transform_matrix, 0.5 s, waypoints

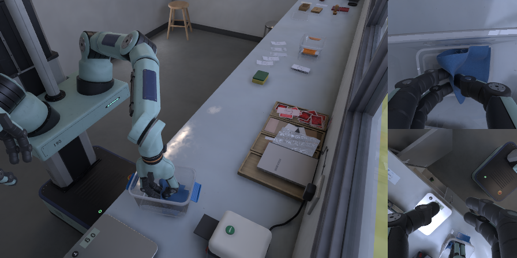R 440 -400 294, 0 0 -100, -65 76 0, 44, tips 0 -34 176, 15 32 178, -15 32 178. L 669 -159 41, 5 2 -100, 95 32 5, 0, tips 0 12 176, 15 -11 178, -15 -8 178. Camera 1009 -528 773, -37 64 -67, 87 50 0
right matrix: -0.763 -0.647 0.001 0.440 -0.647 0.763 0.001 -0.400 -0.002 0.000 -1.000 0.294; gripper: 0.044; thumb: 0.000 -0.034 0.176; index: 0.015 0.032 0.178; middle: -0.015 0.032 0.178
left matrix: -0.317 0.947 0.048 0.669 0.949 0.316 0.017 -0.159 0.001 0.051 -0.999 0.041; gripper: 0.000; thumb: 0.000 0.012 0.176; index: 0.015 -0.011 0.178; middle: -0.015 -0.008 0.178

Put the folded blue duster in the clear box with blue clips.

right gripper: 0.045; index: 0.015 0.033 0.178; middle: -0.015 0.033 0.178
left matrix: -0.315 0.948 0.036 0.669 0.949 0.315 0.012 -0.159 0.000 0.038 -0.999 0.043; gripper: 0.028; thumb: 0.000 0.027 0.176; index: 0.015 -0.024 0.178; middle: -0.015 -0.025 0.178
